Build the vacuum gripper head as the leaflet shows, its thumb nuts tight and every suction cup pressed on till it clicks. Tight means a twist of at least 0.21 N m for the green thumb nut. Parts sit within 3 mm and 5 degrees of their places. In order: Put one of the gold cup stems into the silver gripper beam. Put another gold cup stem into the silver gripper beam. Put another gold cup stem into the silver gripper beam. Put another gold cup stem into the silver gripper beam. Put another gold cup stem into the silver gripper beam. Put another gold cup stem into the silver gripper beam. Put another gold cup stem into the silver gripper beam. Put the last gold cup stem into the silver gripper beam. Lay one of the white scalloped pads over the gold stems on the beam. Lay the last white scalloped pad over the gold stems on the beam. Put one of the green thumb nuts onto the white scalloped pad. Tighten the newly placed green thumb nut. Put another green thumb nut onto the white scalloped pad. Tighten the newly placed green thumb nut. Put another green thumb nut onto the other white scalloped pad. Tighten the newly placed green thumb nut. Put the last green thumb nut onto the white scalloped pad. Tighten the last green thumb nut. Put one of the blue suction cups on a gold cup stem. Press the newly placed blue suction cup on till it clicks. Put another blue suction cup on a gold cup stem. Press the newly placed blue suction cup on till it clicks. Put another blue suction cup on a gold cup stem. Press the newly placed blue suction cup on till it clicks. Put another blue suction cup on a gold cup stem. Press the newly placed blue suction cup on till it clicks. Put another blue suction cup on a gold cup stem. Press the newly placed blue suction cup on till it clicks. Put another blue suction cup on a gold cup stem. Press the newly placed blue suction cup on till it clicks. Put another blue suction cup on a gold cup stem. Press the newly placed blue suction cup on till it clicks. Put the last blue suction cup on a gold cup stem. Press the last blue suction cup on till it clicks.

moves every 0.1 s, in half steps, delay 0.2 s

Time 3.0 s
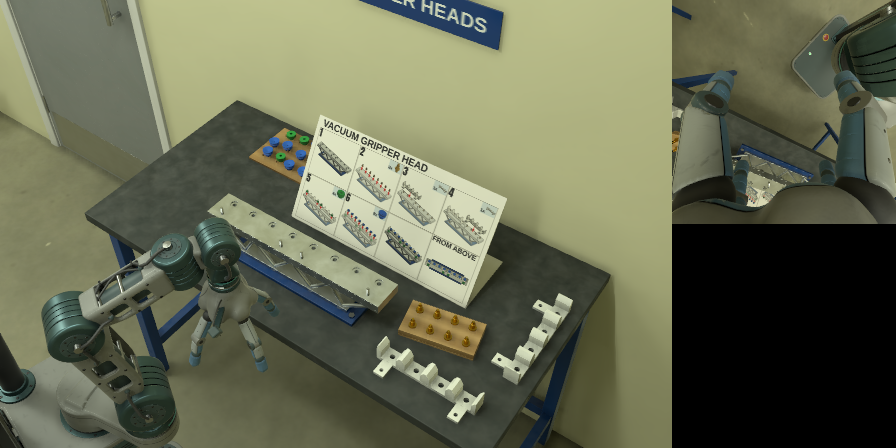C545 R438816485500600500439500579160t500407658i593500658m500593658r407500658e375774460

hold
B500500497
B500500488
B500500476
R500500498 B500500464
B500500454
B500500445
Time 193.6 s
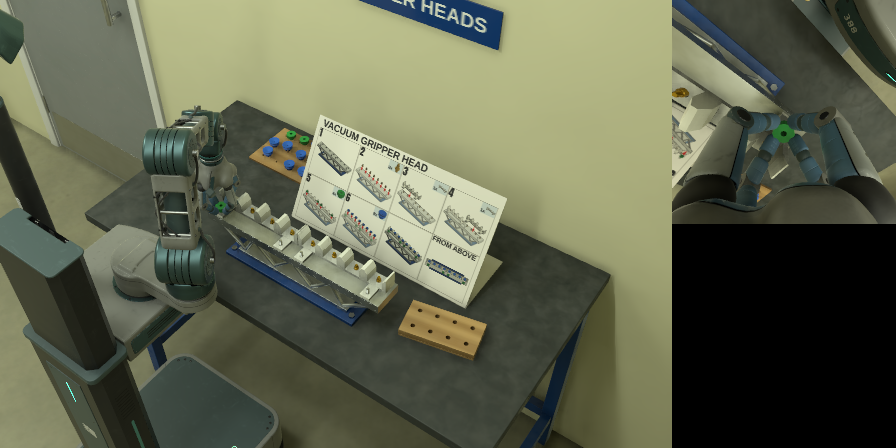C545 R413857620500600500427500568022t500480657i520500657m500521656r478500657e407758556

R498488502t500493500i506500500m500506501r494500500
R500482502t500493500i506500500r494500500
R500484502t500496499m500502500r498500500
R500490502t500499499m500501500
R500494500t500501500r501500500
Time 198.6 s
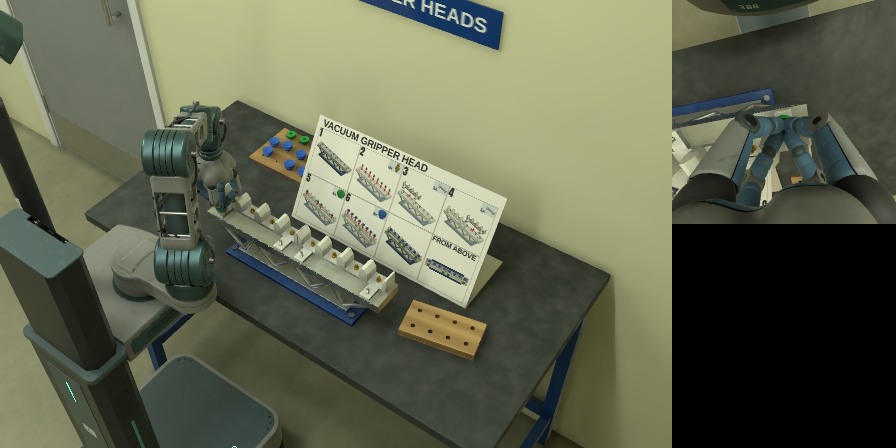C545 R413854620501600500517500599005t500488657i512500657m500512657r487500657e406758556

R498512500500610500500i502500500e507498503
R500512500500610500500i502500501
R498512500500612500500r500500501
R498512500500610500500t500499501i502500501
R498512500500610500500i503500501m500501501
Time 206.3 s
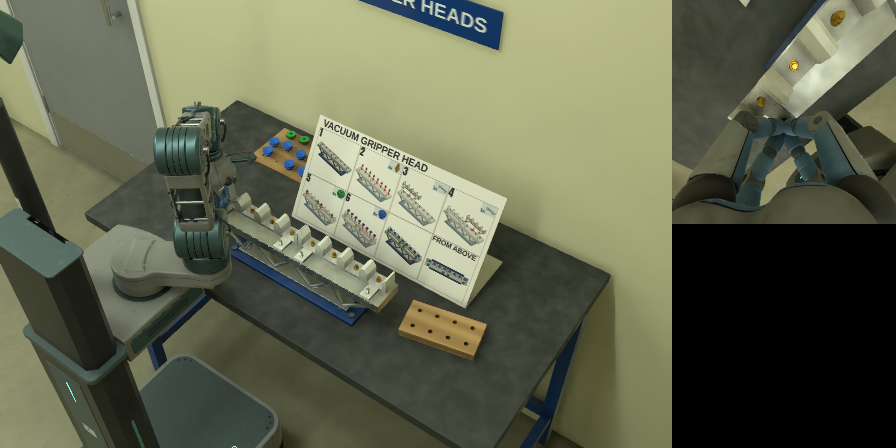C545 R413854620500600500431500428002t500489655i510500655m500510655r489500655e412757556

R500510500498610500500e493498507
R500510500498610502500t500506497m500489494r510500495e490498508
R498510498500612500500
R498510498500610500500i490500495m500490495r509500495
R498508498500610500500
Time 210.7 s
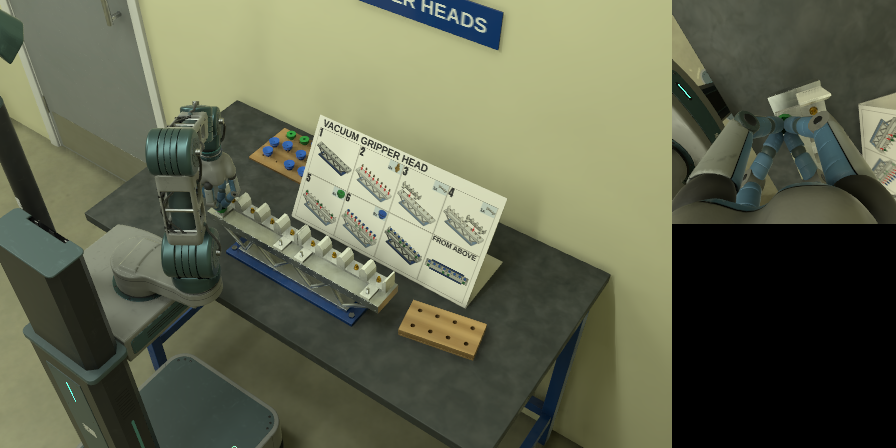C545 R412853620500600500599500489007t500487657i513500657m500513657r486500658e409757555

R500500500500392500500e502500502
R500502500498390500500
R500502500498390500500
R500500500500390500500
R500500500500392500500
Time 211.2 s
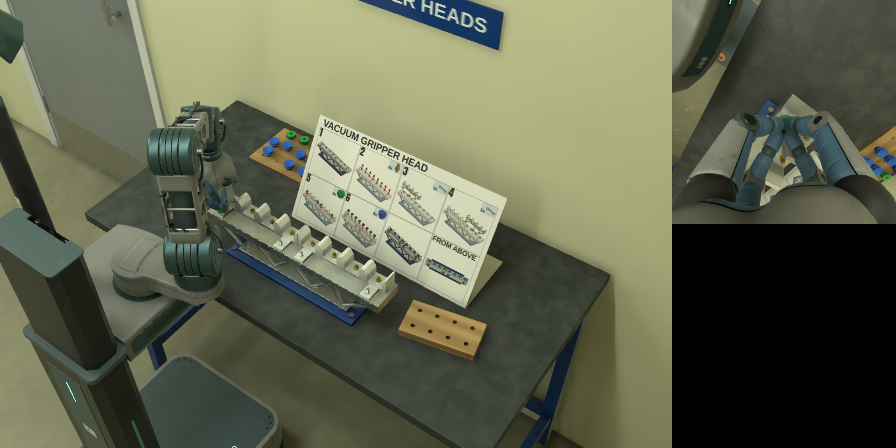C545 R412854620500600500563500577007t500487657i513500657m500513657r486500658e409757555

R500500500500392500500
R500500502500390500500
R500500502500390500500
R500500500498390500500
R500500500498390498500
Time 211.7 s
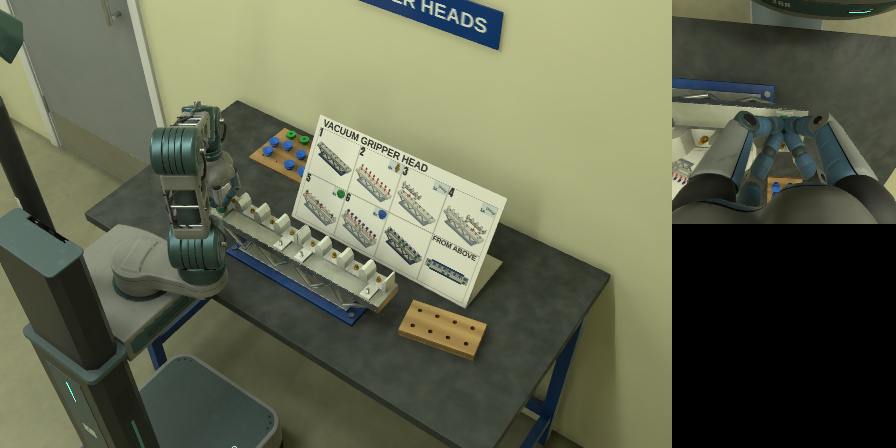C545 R412853620500600500470499595007t500487657i513500657m500513657r486500658e411756555

R500498500500390498500
R500500500500392500500
R500500500500392500500
R500500500500390500500
R500500500500390500500
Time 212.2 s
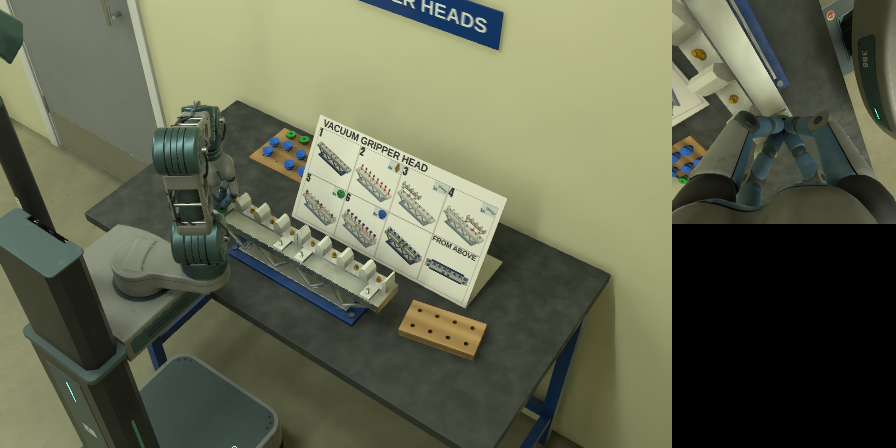C545 R413853620500600500404500527007t500487657i513500657m500513657r486500658e412756555

R500500500500390500500
R500500500500390500500
R500500500500394498500
R500500500500412498500
R500500500500434500500
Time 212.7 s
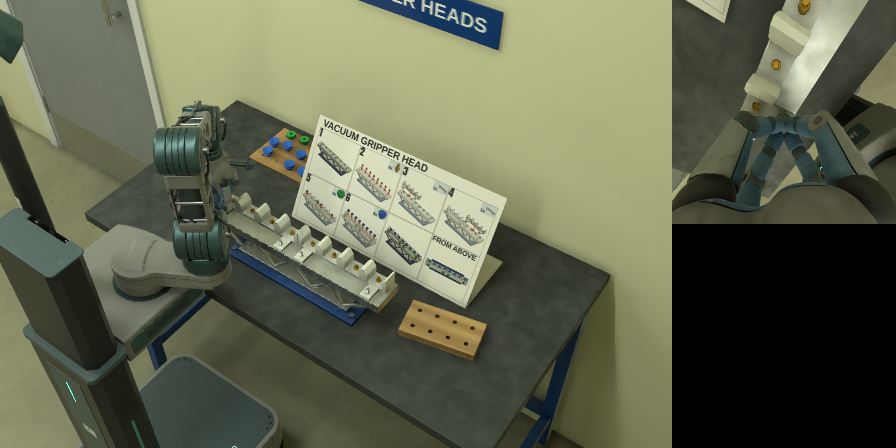C545 R413853620500600500425500434007t500487657i513500657m500513657r486500658e412756555

R500504500500462500500
R500510500
R500512500500498500500
R500512500500504500500
R500512500500524500500t500500501
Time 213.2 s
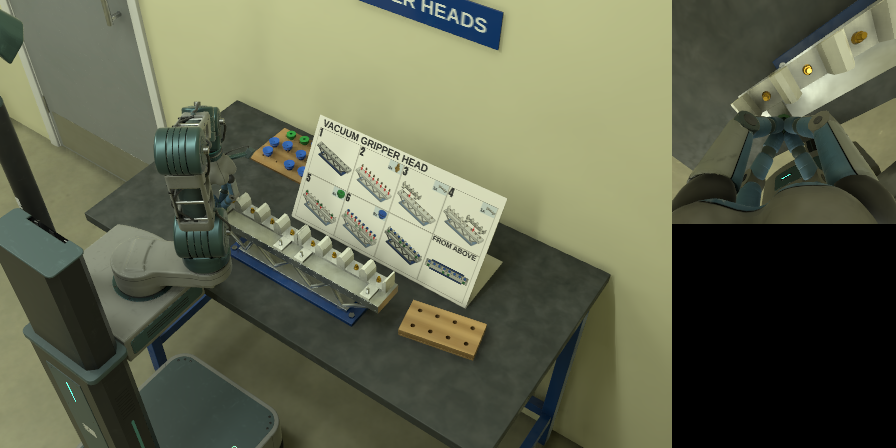C545 R413854620500600500458500409007t500487657i513500657m500513657r486500658e412757555

R500512500498550500500i501500501
R500512500498580502500t500499501
R500512498500600502500
R500512498500610502500
R498512498500612502500i501500502
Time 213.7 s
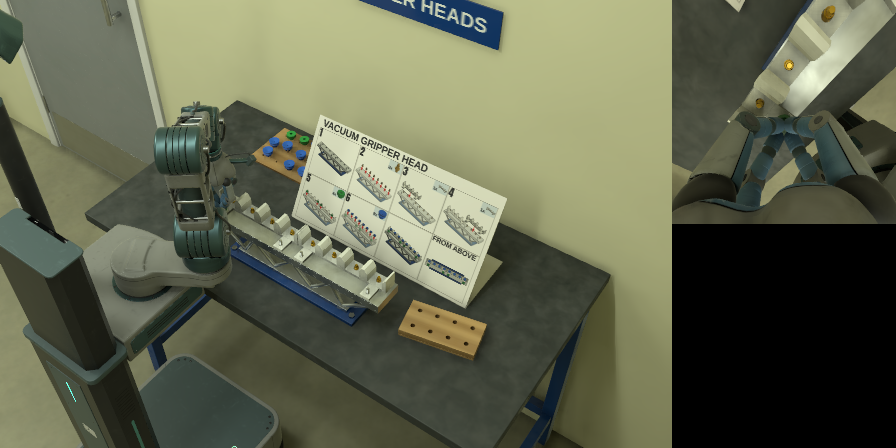C545 R413854620501600500425501434006t500488657i513500657m500514658r486500658e412756556

R498512498498612502500t500498502e491498506
R498512498498612502500
R499512496500612500500t500497502
R500514498500610500500
R499512496500612502500t500497501
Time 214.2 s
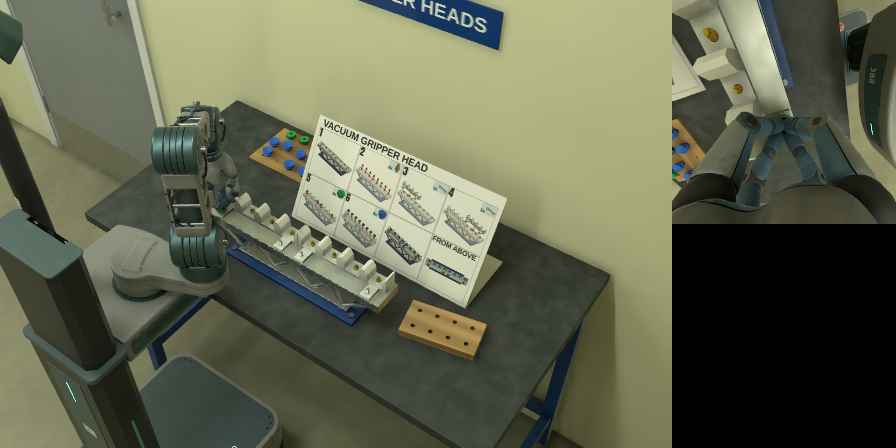C545 R413854620501600500404501527007t500488658i512500657m500513658r486500658e411756556

R499512496500612502500
R499512496500612502500i503500502
R499512496500612502500r501500499
R499512496500612502500i504500502r502500499
R499512496498612500500t500496502
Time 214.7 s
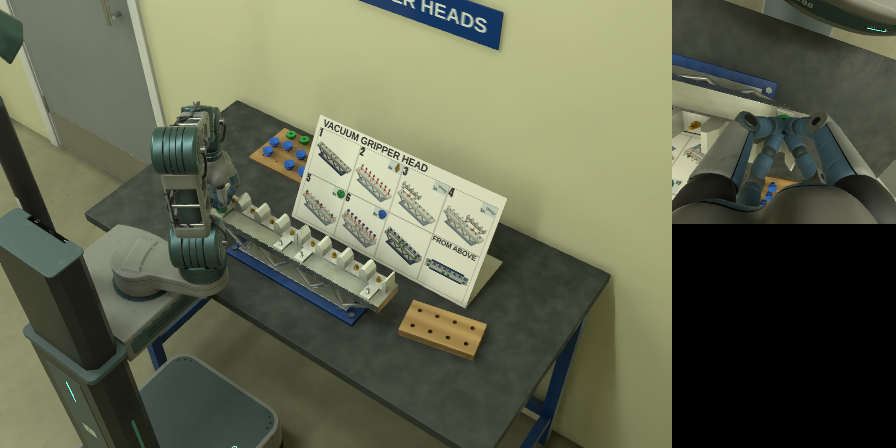C545 R413854620500600501470500595007t500488657i511500657m500513658r486500658e411756556

R499512496498612500500i505500502
R499512496500612500500r503500499e489502502
R499512496500610500500i505500502e487504502
R496512497500610500500i506500502
R496512497500612502500t500495502
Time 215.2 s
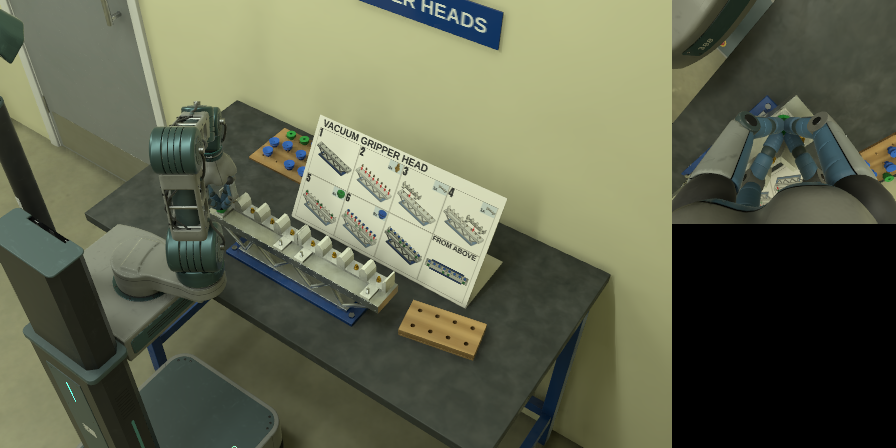C545 R413854620501600500564499577007t500488657i512500657m500514658r486500658e410757556

R496512497500612502500
R496512499500612500500
R498510500500612500500t500494503i506500503m500498499r503500498
R498510500500612500500
R498510500500610500500m500497499
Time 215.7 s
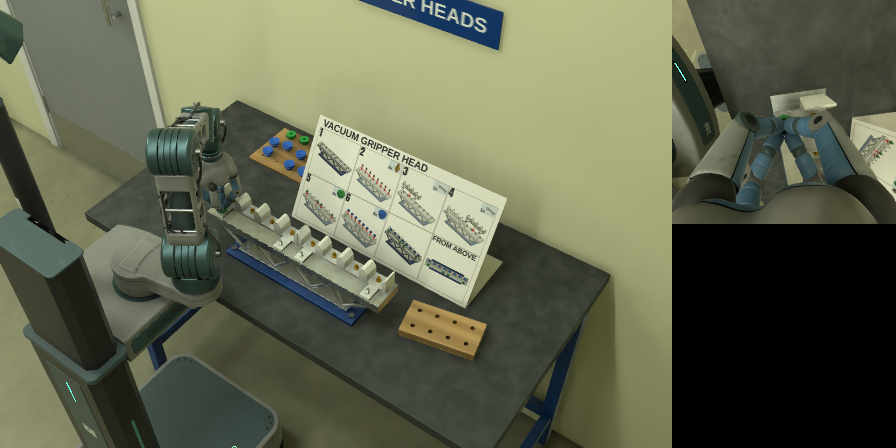C545 R413854620500600500599500489007t500488657i512500657m500514658r486500658e409757555

R498510500498610500500t500493503
R498510500498608500500e487506506
R498510500500592500500i506500504r504500499
R498510498500570500500
R500512500500540502500t500493503m500496498
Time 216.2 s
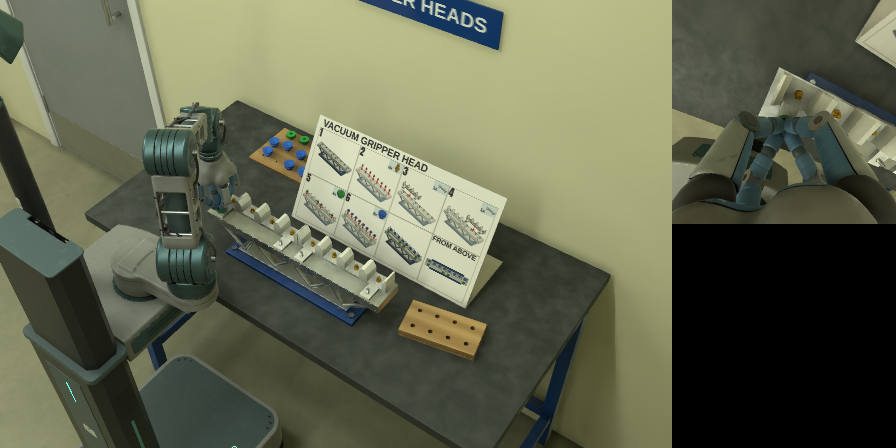C545 R413854620501600500547500412007t500488657i513500657m500514658r486500657e407758555

R500512500498516502500
Rt500502500
Rt500505498
Rt500506498m500495498
hold
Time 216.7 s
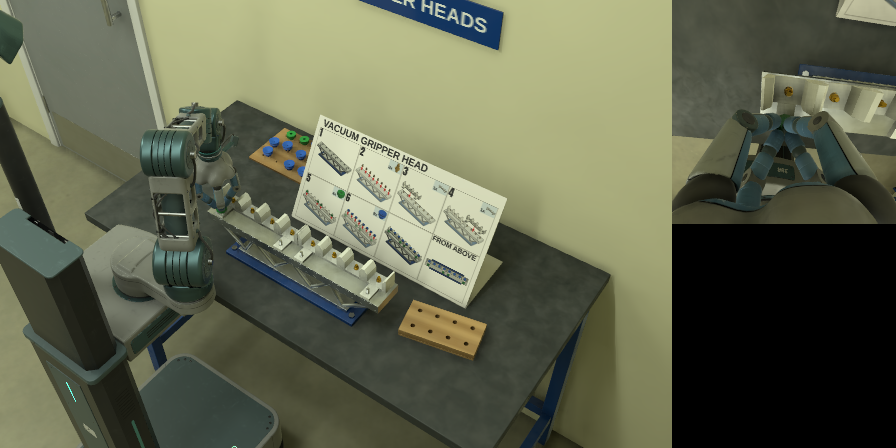C545 R413854620501600500525500403013t500482660i513500658m500514658r487500658e406758555

hold
R502504498m500495497r502500498
R502496498500498502500t500502499
R502496498500478502500i506500502r501500499
R500498498500452500500t500501499i504500501m500499500r499500501
R500500500500424500500i497500498m500501501r499500501
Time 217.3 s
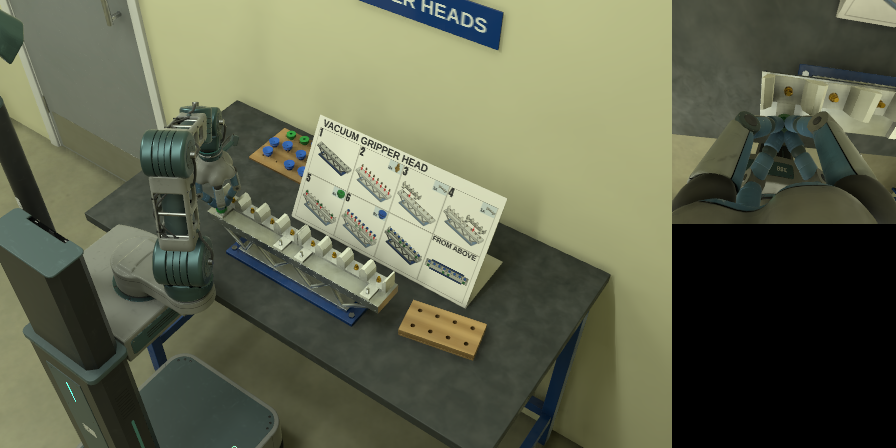C545 R413854620500600500527500404006t500487658i516500660m500512657r488500656e406758555

R500500500500402500500i495500498r499500501
R500500500500392500500i495500498
R500500500498390500500
R500500500498390500500
R500502500500390500500
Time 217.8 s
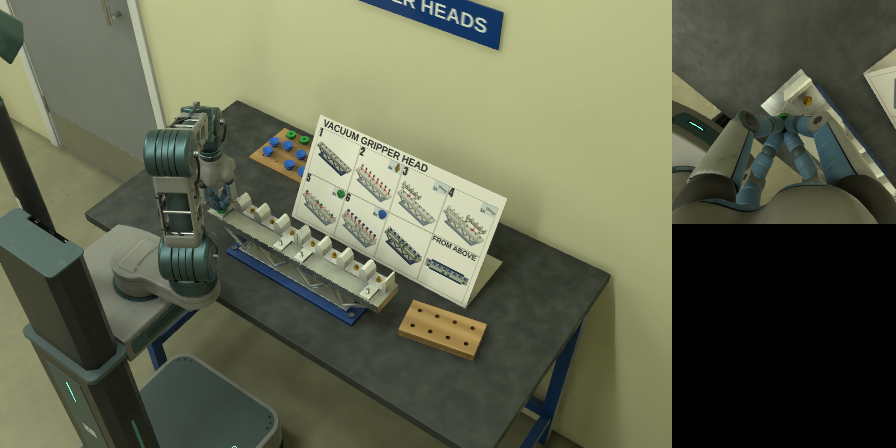C545 R413853620500600500587500452007t500487657i514500658m500513658r487500658e408757555

R500500500500392500500
R500500500500392500500
R500500502500390500500
R500500500500390500500
R500500500500390500500
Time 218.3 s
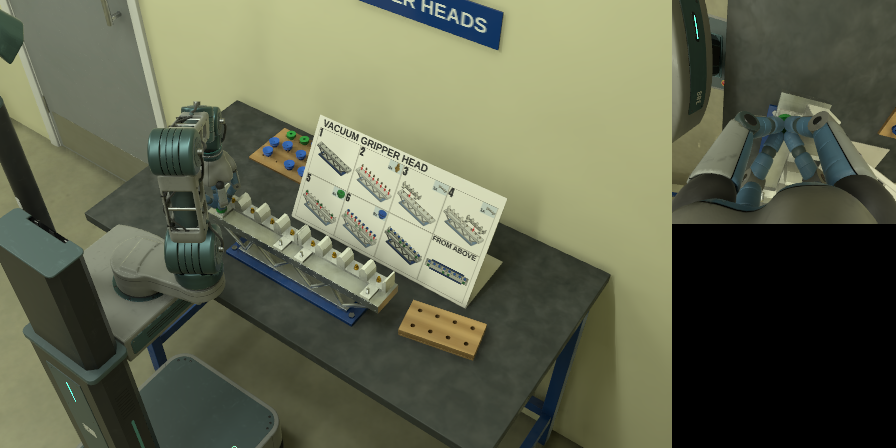C545 R413854620500600500588500547007t500487657i514500658m500513658r487500658e410757555

R500500500498390500500
R500500502498392500500
R500500500500392500500
R500502498500390500500
R500500500500390498500
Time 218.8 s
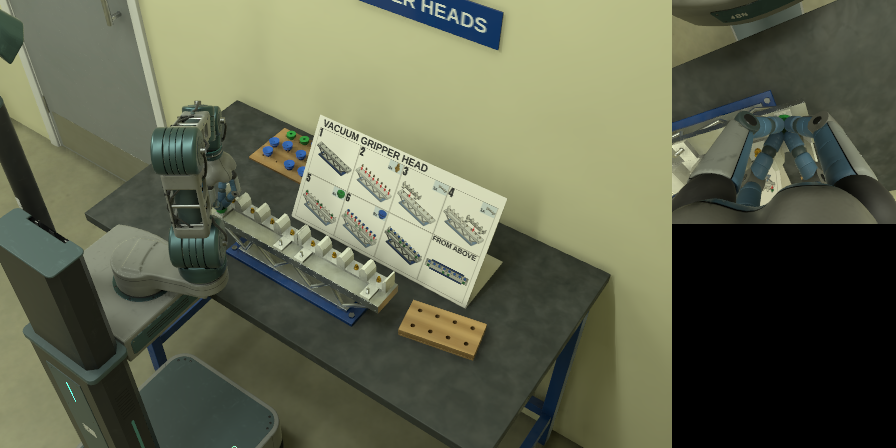C545 R413853620500600500509500600007t500487657i514500658m500513658r487500658e411756555

R500500502500390498500
R500500500500392500500
R500500500500392500500
R500500500498390500500
R500500500498390500500
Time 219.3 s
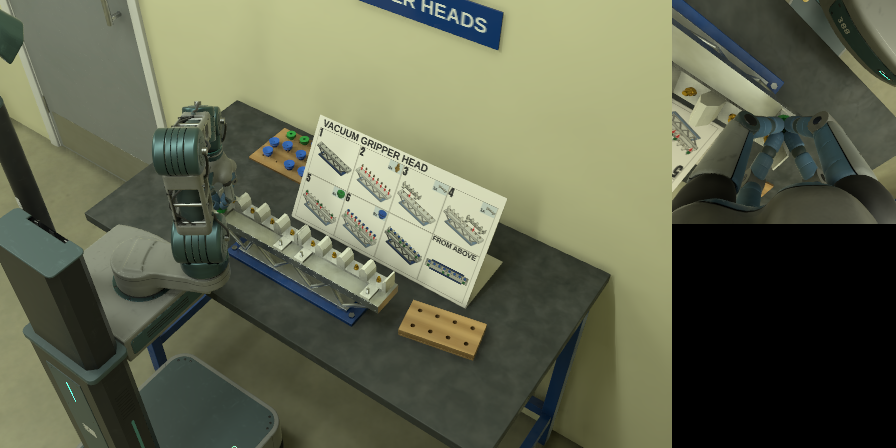C545 R413853620500600500422500562007t500487657i514500658m500513658r487500658e412756555

R500500500500390500500
R500500500500390500500
R498500500500390498500
R500500500500392500500
R500500500500394500500
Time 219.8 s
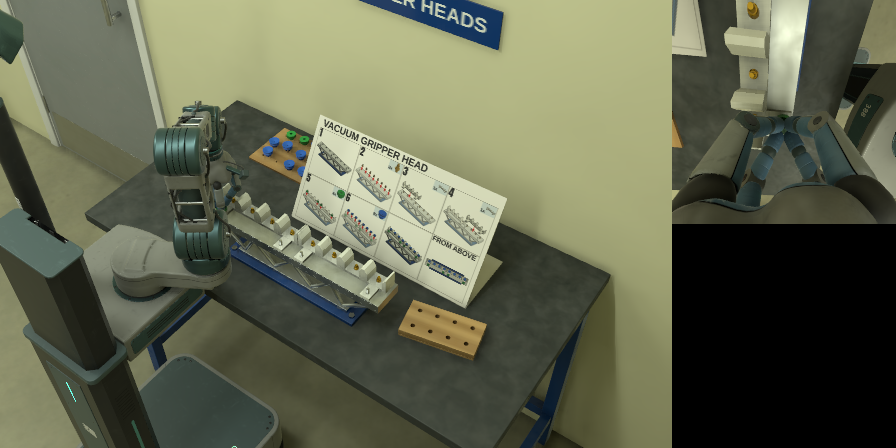C545 R413854620500600500405500468007t500487657i514500658m500513658r487500658e412757555

R500500500500410500500
R500500500500432500500
R500504500500462500500
R500508500
R500512500
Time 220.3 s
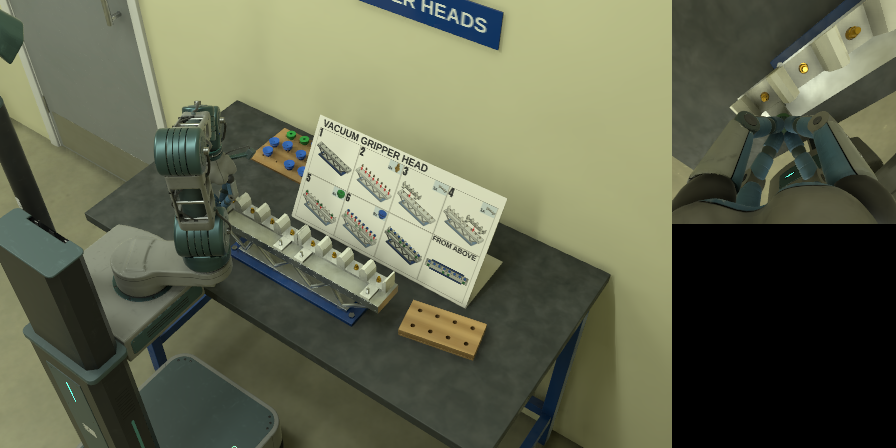C545 R413854620500600500456500410007t500487657i514500658m500513658r487500658e412757555

R500512500500506500500
R500514500500526500500
R500514500500550500500
R500514500500578500500
R500514500500600500500
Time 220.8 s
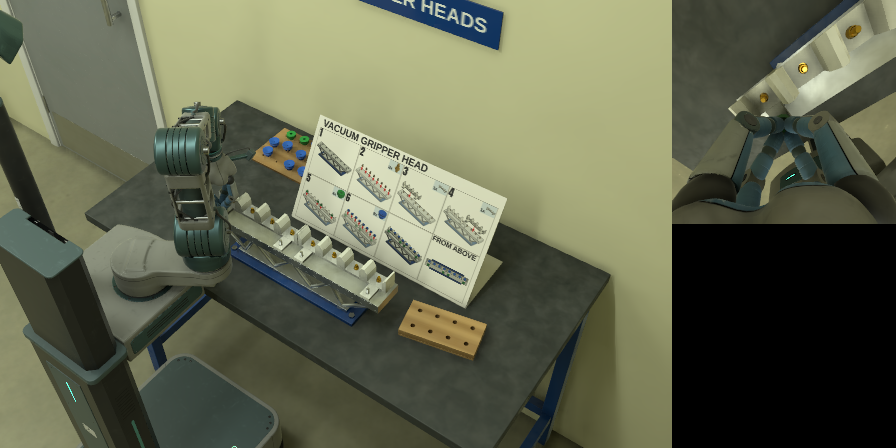C545 R413854620500600500448500415007t500487657i513500657m500513658r487500657e412757555

R500512500500610500500e492496509
R500512500500612502500e490496508
R500512498500612500500
R502512498500612500500
R502512498500612500500
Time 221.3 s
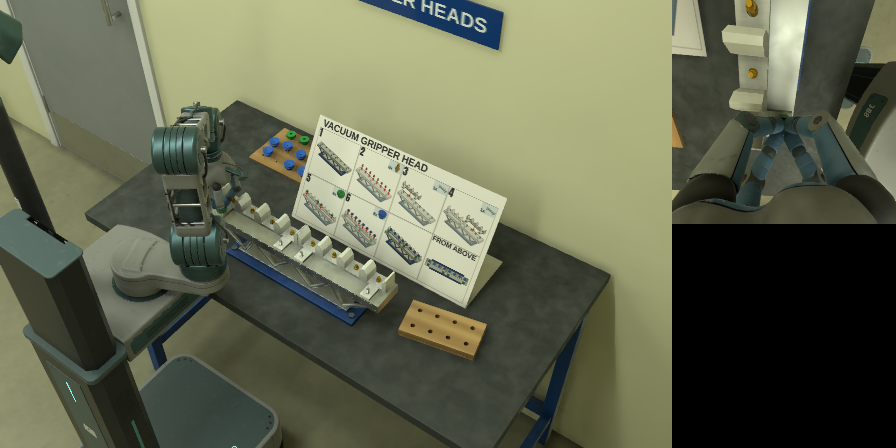C545 R413854620500600501401500488007t500487657i513500657m500513658r487500657e411756556

R502512498500612502500
R502512498498612502500r501500500
R503512496498612502500
R501512496498612500500
R501512494500612500500t500499501
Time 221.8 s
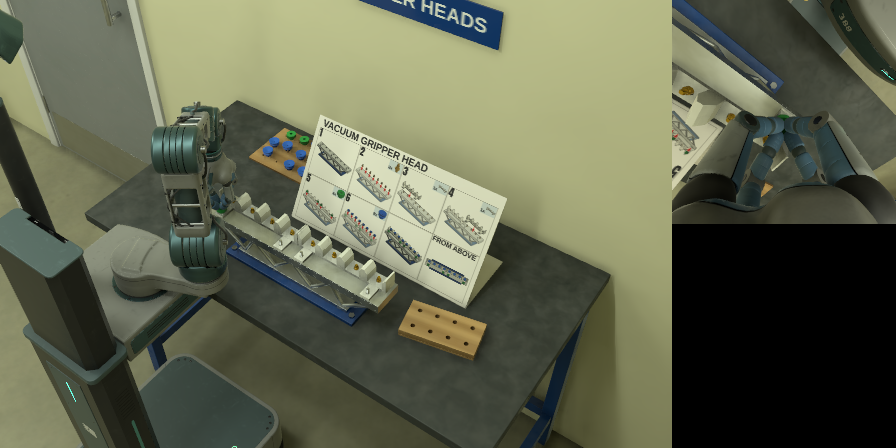C545 R413854620500600500435500576007t500487657i513500657m500513658r487500657e411756556

R501512494500612500500
R501512494498612502500
R501512496498612502500e491504506
R499512496498612502500
R499512496500612500500t500498501i501500501
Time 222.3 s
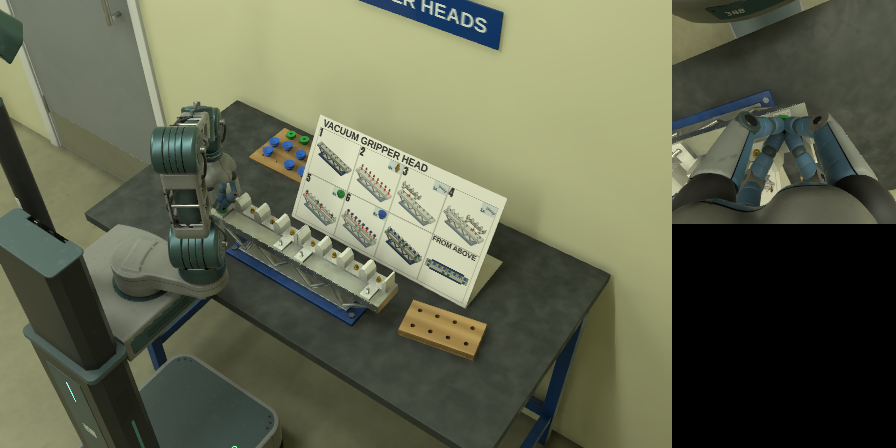C545 R413854620500600500528500596007t500488657i513500657m500514658r487500657e411756556

R499512496500612500500
R499512496500612500500r500500501
R499510496500612502500t500497501m500498499
R499512496498612502500r499500501
R498512498498612500500t500497501
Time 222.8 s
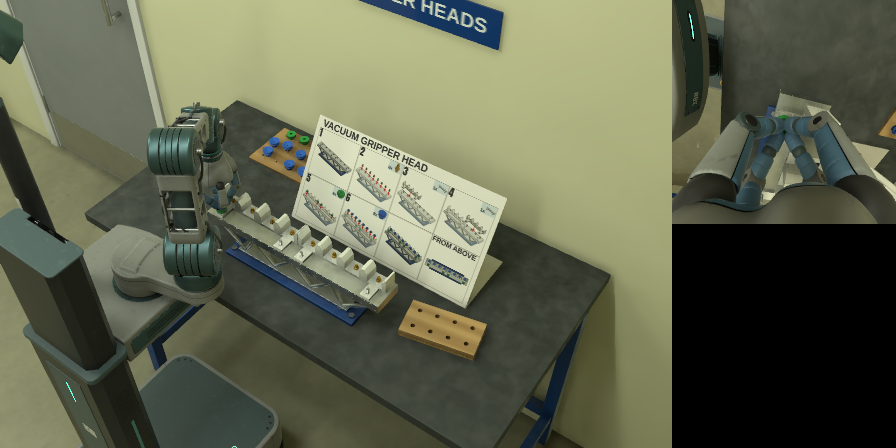C545 R413854620500600501596499528007t500488657i513500657m500514658r488500657e409757555

R498512498498612500500m500497498
R499512496500612500500i501500501e487504502
R499512496500610500500r498500501e485504501
R499512496500608500500e489504502
R498512498498592502500
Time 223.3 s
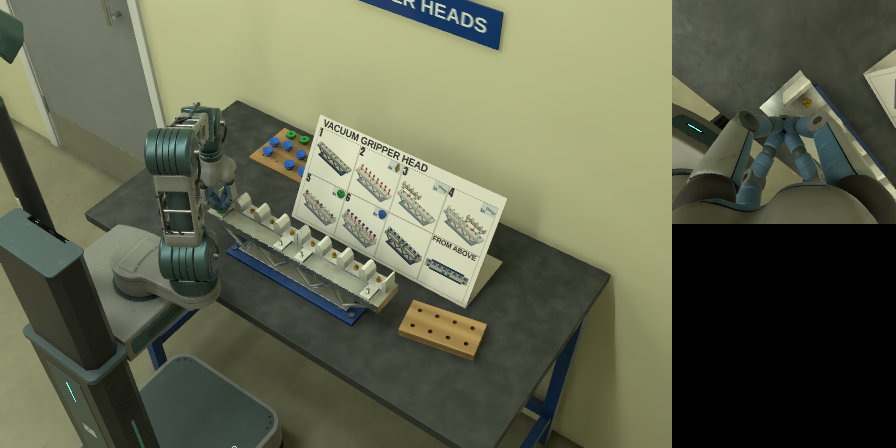C545 R413854620500600501576500435008t500487657i513500657m500514658r488500657e408757555

R498512498498570502500m500496498r497500501
R498512498498540500500
hold
Rr497500501
hold
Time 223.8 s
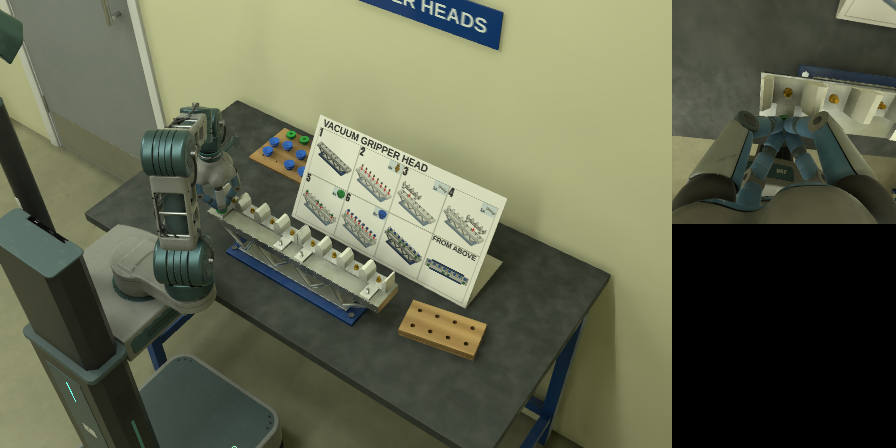C545 R413855620501600500525500403008t500487657i513500657m500514658r488500657e406758555

Ri502500501m500495499
Rt500499502m500495498r497500502
hold
R498506498r497500502
R498500498m500494497
R498496498498488502500i500500499m500497499r497500501
R498496498500466502500t500499500i499500499m500501501r500500499
R500498500500436500500t500500499m500503501r502500499
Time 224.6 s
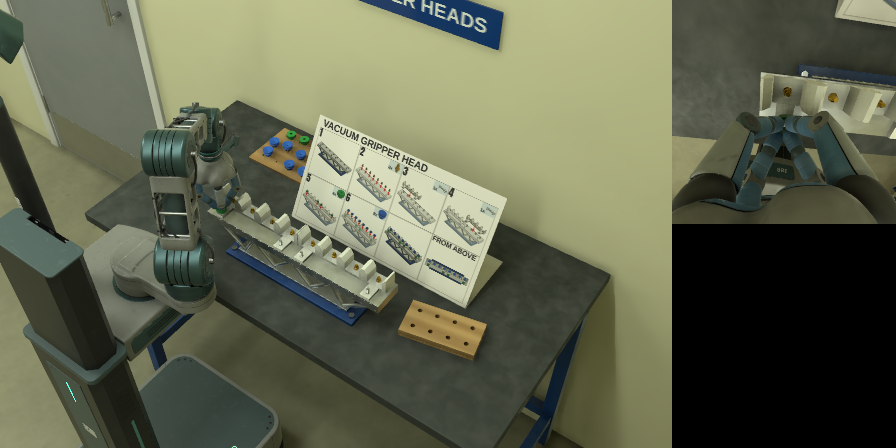C545 R413854620501600500526500403005t500486659i515500658m500510656r485500659e406758555

R500500500500412500500t500501499
R500500500500396500500t500501499
R500500500500392500500i499500500
R502500500500390500500
R500502500498390500500
